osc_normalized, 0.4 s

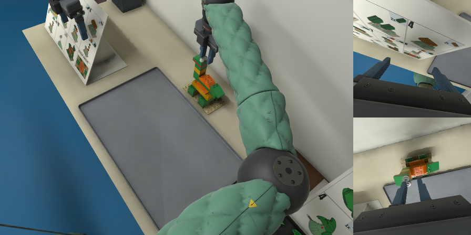R 929 76 972, 0 0 -100, -15 -99 0, 28. L 670 466 996, 0 0 -100, 0 -100 0, 110. Camera 383 -283 1594, 41 35 -84, 71 -70 5

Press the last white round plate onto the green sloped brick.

[0.006, -0.010, -0.057, 0.000, 0.000, 0.001, 0.50, -0.003, 0.000, 0.002, 0.000, 0.000, 0.001, -1.00]
